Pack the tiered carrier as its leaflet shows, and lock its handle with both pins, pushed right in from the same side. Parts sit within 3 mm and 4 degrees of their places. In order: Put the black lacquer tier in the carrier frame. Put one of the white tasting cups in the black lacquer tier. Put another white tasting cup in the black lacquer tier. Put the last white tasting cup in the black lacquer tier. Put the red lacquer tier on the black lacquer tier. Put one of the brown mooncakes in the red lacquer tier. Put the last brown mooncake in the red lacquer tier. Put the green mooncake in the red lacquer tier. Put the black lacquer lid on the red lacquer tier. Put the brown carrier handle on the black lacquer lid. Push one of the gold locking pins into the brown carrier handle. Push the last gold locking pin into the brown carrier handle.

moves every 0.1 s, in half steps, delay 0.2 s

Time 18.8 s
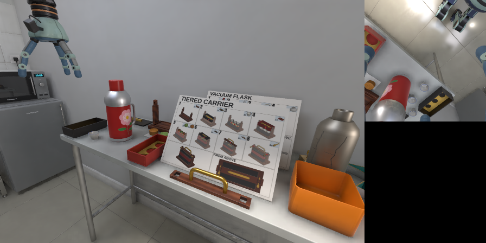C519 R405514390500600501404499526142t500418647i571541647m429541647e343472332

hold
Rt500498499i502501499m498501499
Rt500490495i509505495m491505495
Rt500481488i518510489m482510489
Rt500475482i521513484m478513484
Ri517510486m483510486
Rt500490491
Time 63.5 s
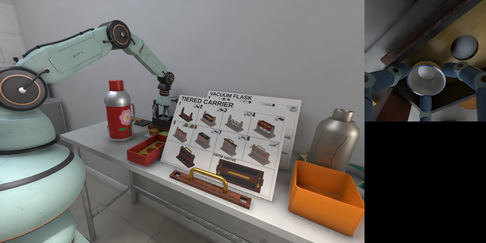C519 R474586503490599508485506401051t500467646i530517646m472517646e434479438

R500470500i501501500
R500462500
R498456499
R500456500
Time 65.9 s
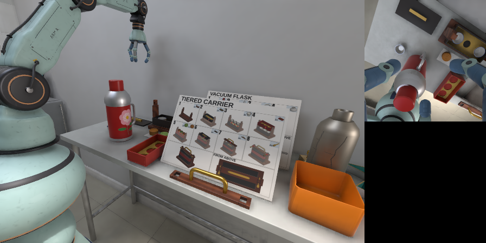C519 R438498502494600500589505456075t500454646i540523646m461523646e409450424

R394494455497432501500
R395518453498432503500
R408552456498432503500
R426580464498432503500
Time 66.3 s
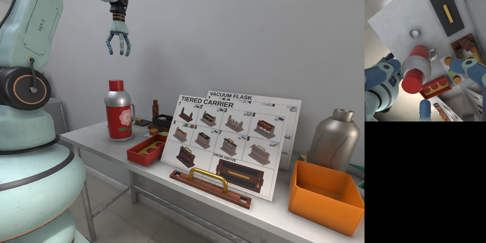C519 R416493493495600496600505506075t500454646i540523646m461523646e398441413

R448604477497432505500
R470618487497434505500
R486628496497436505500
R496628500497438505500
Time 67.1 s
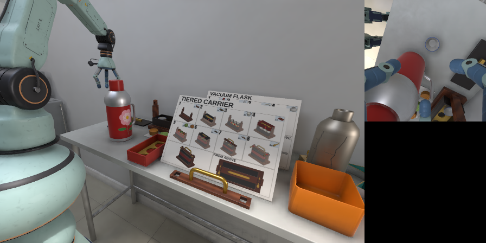C519 R400540485496599489551511585075t500454646i540523646m460523646e393440412

R499626502498458503500
R500620500499464502500
R500596500501476503500
R500572500501488503500
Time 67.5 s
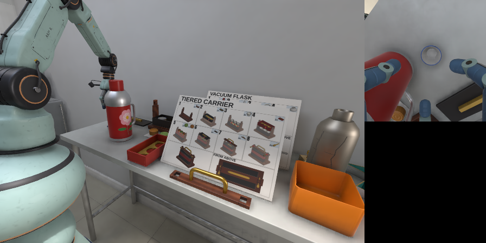C519 R400568485498599486519514597075t500454646i540523646m460523646e394448426

R500538500
hold
hold
hold
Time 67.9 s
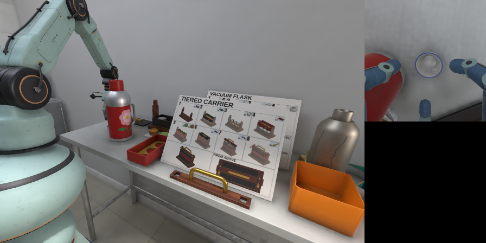C519 R400581485498599486510514598075t500454646i540523646m460523646e395455434

R500518500
R500538500501500498500t500505500i496498500m504498500
R499552502
R499556502t500505500i496498500m504498500
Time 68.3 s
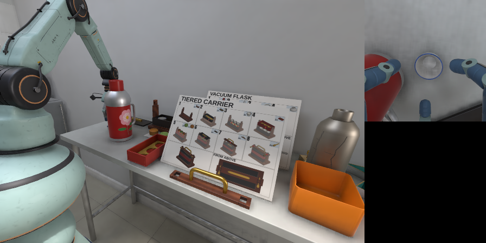C519 R400583485498599486510514599075t500454646i540523646m460523646e395456435

R500548500t500501500i499500500m501500500
R500536500t500504499i495497499m505497499
R500518500t500502500i498499500m502499500
Rt500503500i496497500m504498500
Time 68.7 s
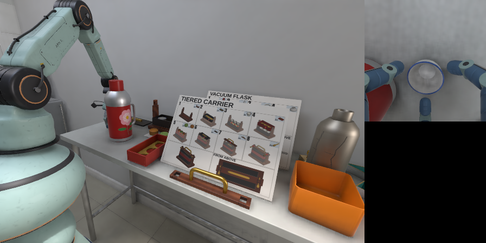C519 R400594485498599486510514599067t500459647i536521646m464521646e396462441

R500500500t500499501i500500501m500500501
Rt500504500i496498500m504498500
Rt500505500i496498500m504498500
Rm504497500
Rt500505500i496498500m504497500
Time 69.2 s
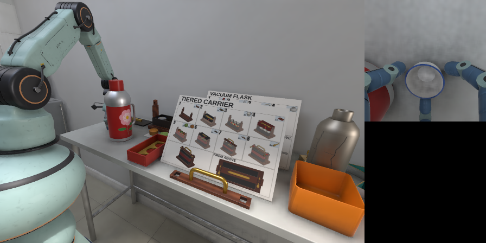C519 R400596485498599487510513599060t500461647i533519647m467519647e396463442

Rt500505500i496498500m504498500
Rt500505500i496498500m504498500
Rt500501500i499499500m501500500
Rt500503498i495497498m505497498
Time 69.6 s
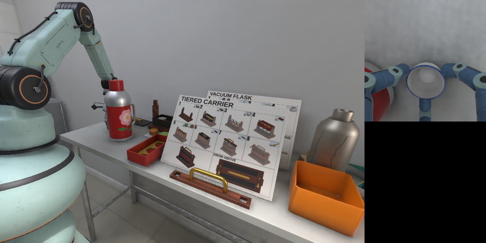C519 R400596485498599487510513599049t500468647i528517647m472516647e396463442

Rt500507498i491494497m509494497
Rt500509497i489493496m511493496
hold
hold
R500476500
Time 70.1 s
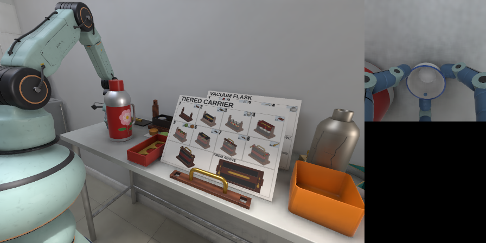C519 R400596485498599487510513599046t500469646i527516646m473515646e396463442

R500446500
R501414498
R503394499500504500500
R506378501500508500500
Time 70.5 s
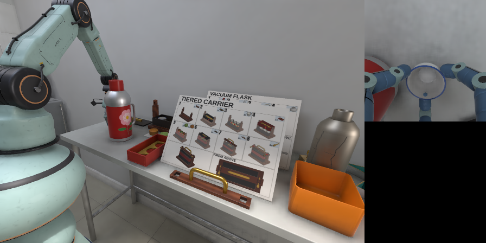C519 R400588485498599487510513599046t500469646i527516646m473515646e395460439

R511374502500508500500
R517374503498508499500
R522374506498510499500
R531374511498510499500
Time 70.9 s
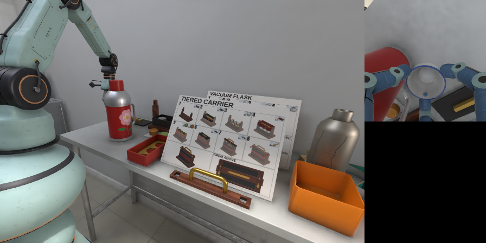C519 R402561486498599488515512598046t500469646i527516646m473515646e394448425

R541378512498510499500
R559392518500512500500
R580406525500512500500
R602438531498512499500
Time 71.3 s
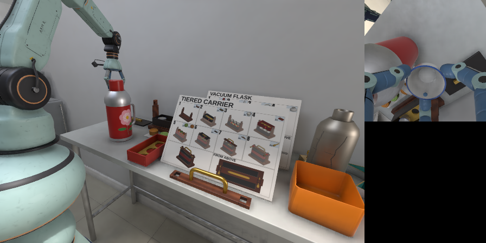C519 R409535488497599488522512597046t500469646i527516646m473515646e395442416

R616474535498514499500
R626504533498514499500
R626524529500512500500
R622542520500512500500
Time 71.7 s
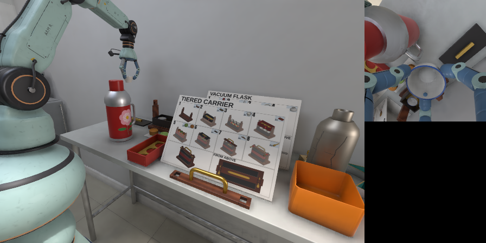C519 R431524495496599488531513594046t500469646i527516646m473515646e402446420

R620556512501512498500
R610570501501510498500i489495496
R602582494501510498500
R598590490501510498500
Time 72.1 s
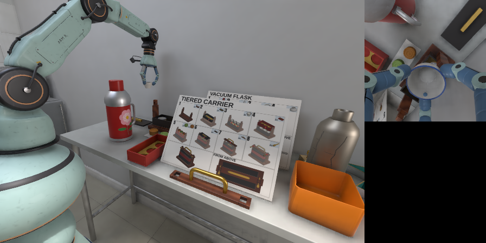C519 R457533498494599488539513591046t500469646i527516646m473515646e416458430

R595594488501510498500
R591600486499508497500
R582604485499506497500
R557610489501506498500
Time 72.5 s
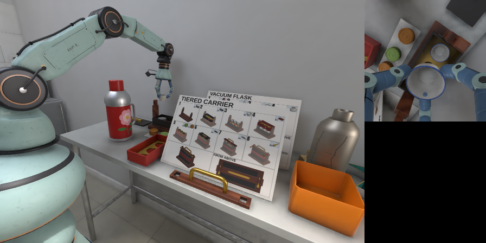C519 R478552496493599489546513588046t500469646i527516646m473515646e429470434

R531612495
R513598498
R504572500
R500538500
